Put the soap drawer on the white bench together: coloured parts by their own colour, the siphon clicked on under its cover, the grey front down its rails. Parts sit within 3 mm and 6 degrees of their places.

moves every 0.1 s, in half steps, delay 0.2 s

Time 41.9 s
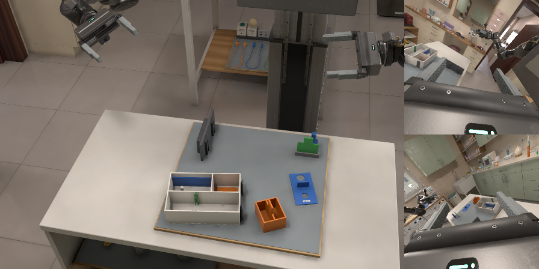C544 R433681527563507423424526440110e417699633 L567691519400507507505473596110e681716546

hold
B500500506
B500500521
R502500498 L502500500 B500500539
B500500553
R506498497 B500500558
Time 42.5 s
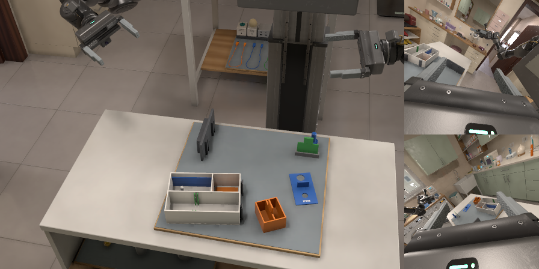C544 R434681524565507424425526438110e417699630 L569691519400507504502473596110e682716549

B500500553
B500500539
B500500520
hold
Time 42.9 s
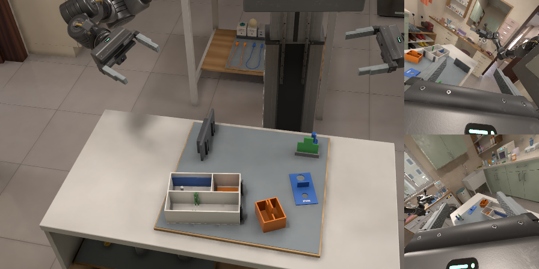C544 R453681502577507436437526427110e417699606 L586691521401507487486473595110e692716568

R494502503
L498500500
hold
R502498500
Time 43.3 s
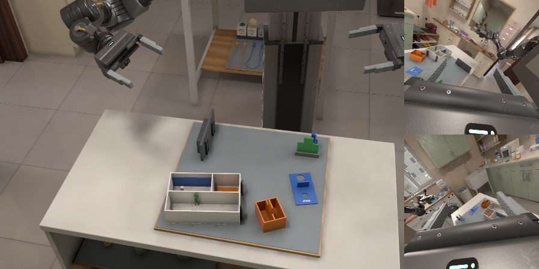C544 R455681501578507438439526425110e417699601 L588691522401507485484473595110e693716573

hold
hold
hold
R520512500501496506460
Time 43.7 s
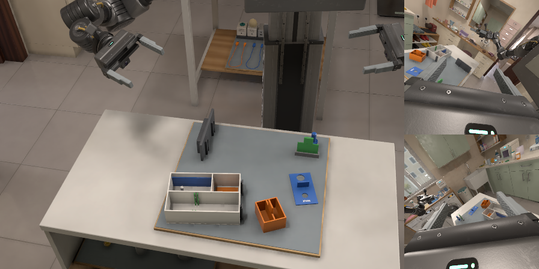C544 R455681501578507438438526425110e417699601 L588691522401507485484473595110e693716572

R545524502503494514460
R575540500504488522460
R592550501505486526460
R602558502505484530460
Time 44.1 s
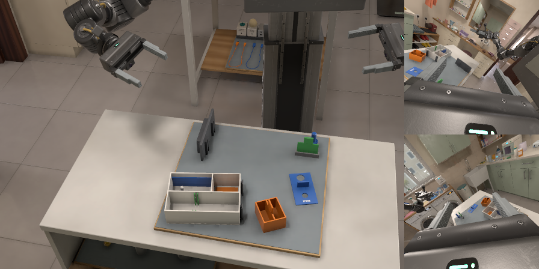C544 R460684501579512440439523424084e417699601 L588691522401507485484473595110e693716572

R606562503504484532460e502498457
R606560503504482534468e506500444
R608562503506482533500
R608562501506484533500
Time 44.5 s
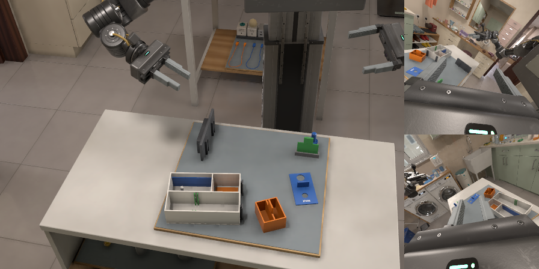C544 R479695501581529449444514418027e417698595 L588691522401507485484473595110e693716572

R606562501506484531500
R606560503506482531500e533508402
R606560503506482531500e537500394
R606560503504482534500e537486390
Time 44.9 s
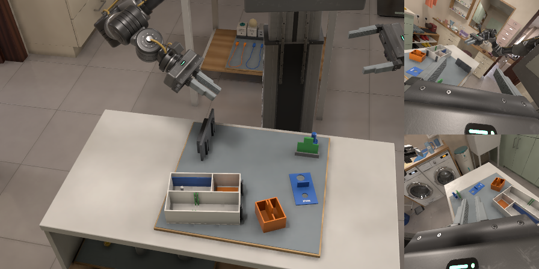C544 R497705501579546458450507414016e420699581 L588691522401507485484473595110e693716573

R604560501504484534500e542476385
R604558501506484533500e553468378
R602558502506484531500e565464378
R602558504506482531500e579458376
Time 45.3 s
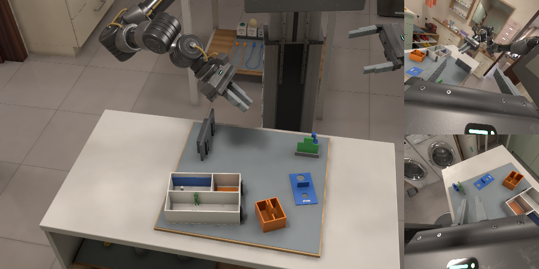C544 R520719502570565470461499408016e427698561 L588691522401507485484473595110e693716572

R600558504506482531500e589452378
R596556503506484531500e597446385
R590552502505486530500e603442396
R570542503502488524500e591454422
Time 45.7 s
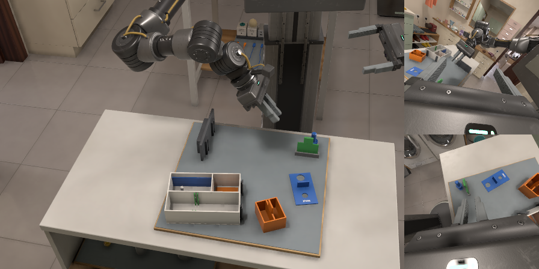C544 R539730502558579480472496404016e442691537 L588691522401507485484473595110e693717572

R549528503501490518500e571468446
R525514502e540484474
hold
hold
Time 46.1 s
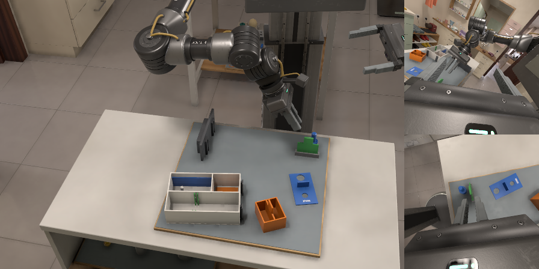C544 R552737502547587485481494402016e459682522 L588691521401507485484473595110e693717572

hold
hold
R512518500500502500500
R524536498498504502500
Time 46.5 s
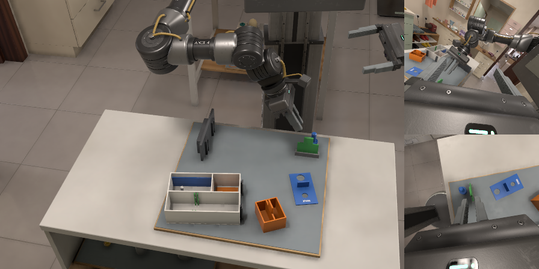C544 R552737502546587485481494402016e461681520 L588691522401507485484473595110e693716572

R530550497
R527548493498502500500
R523546494
R519538492
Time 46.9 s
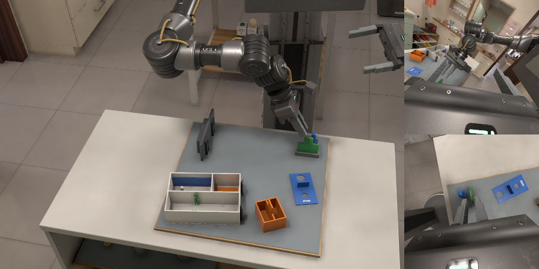C544 R557744502545588484479493402016e465685520 L588691522401507485484473595110e693716572

R511524496
hold
R500500500
R500498502500500500483
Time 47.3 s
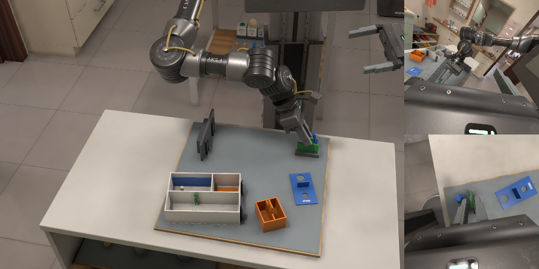C544 R560751501546588484479493402016e468690521 L588691522401507485484473595110e693716572

hold
R500500500
hold
hold
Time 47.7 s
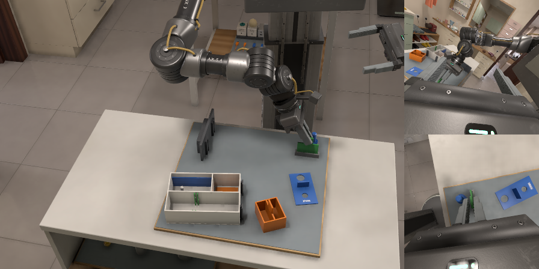C544 R560750501546588484479493402011e468690521 L588691522401507485484473595110e693716572

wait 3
R500484502
R500464502
R503438504
R500424502
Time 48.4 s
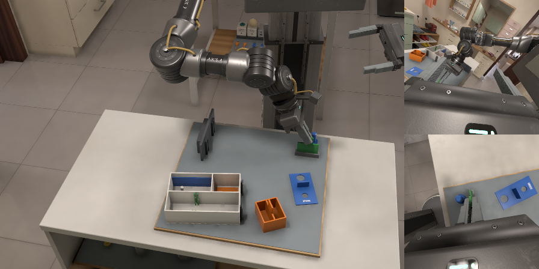C544 R560750501546588484479493403005e468690521 L588691522401507485484473595110e693716572

R493408497500502500500e497412470
R481400487500506500500e484384470
R460420473500518500500e465394484
R442454462502532498500e452438505
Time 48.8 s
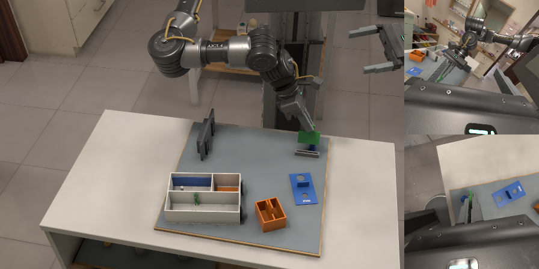C544 R560736501546587483479493403005e468680517 L588691522401507485484473595110e693716572

R426484453501542496500
R419496446501544496500
R415500445499544496500
R415500445500544498500
